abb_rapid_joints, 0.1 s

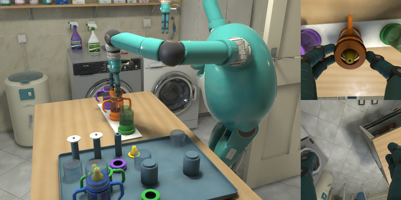R joints 0 136 38 107 138 -92 -51, 336 -284 338, 0 0 -100, 0 100 0, 126, tips 0 -75 146, 12 74 147, -12 74 147. L joints 93 63 -68 84 -85 95 151, 539 263 144, 0 1 -100, -34 94 1, 52, tips 0 35 145, 12 -35 146, -12 -34 146. Torso joints 468. Base. Camera 300 1451 580, 7 -93 -37, -100 -7 0
T_ROB_R: MoveAbsJ [-0.1,135.8,38.2,106.9,138.2,-92.2,-51.1], vmax, fine, tool0;
T_ROB_R: g_MoveTo 126.1;
T_ROB_R: Set_thumb [0.0,-74.9,145.6];
T_ROB_R: Set_index [11.5,73.6,146.7];
T_ROB_R: Set_middle [-11.5,73.6,146.7];
T_ROB_L: MoveAbsJ [93.1,63.5,-68.2,83.8,-84.9,94.5,150.9], vmax, fine, tool0;
T_ROB_L: g_MoveTo 52.0;
T_ROB_L: Set_thumb [0.0,34.5,145.2];
T_ROB_L: Set_index [11.5,-34.9,146.5];
T_ROB_L: Set_middle [-11.5,-34.3,146.4];
Set_torso [468.2];
Set_base [0.0,0.0,0.0];

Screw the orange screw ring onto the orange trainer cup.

T_ROB_L: MoveAbsJ [92.9,63.5,-68.3,83.9,-85.1,94.2,150.9], vmax, fine, tool0;
T_ROB_L: g_MoveTo 37.4;
T_ROB_L: Set_thumb [0.0,12.1,139.4];
T_ROB_L: Set_index [11.5,-15.4,142.6];
T_ROB_L: Set_middle [-11.5,-17.9,143.5];
Set_base [-0.1,0.2,0.0];
